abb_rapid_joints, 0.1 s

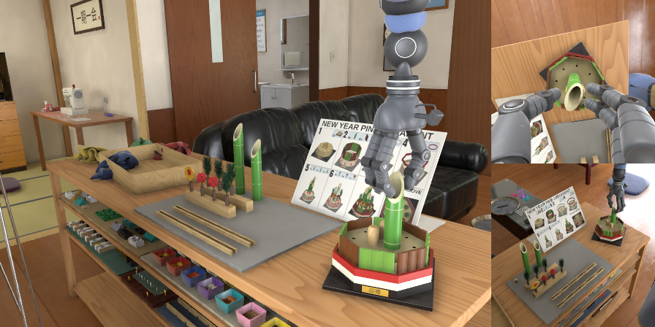R joints 95 61 -124 87 -61 4 -46, 735 -599 218, 0 1 -100, -96 30 0, 43, tips 0 -34 177, 15 32 178, -15 32 178. Torso joints 932. Camera -20 -967 476, 66 71 -25, 73 -69 -4
MoveAbsJ [95.1,60.5,-123.5,87.0,-61.2,3.9,-46.0], vmax, fine, tool0;
g_MoveTo 43.0;
Set_thumb [0.0,-33.6,177.0];
Set_index [15.2,32.0,177.8];
Set_middle [-15.2,31.8,177.9];
Set_torso [932.3];

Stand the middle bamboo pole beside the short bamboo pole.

MoveAbsJ [98.6,60.0,-123.0,89.4,-64.8,4.6,-43.7], vmax, fine, tool0;
g_MoveTo 46.0;
Set_thumb [0.0,-34.6,176.0];
Set_index [15.2,34.0,177.8];
Set_middle [-15.2,33.8,177.9];
Set_torso [931.0];
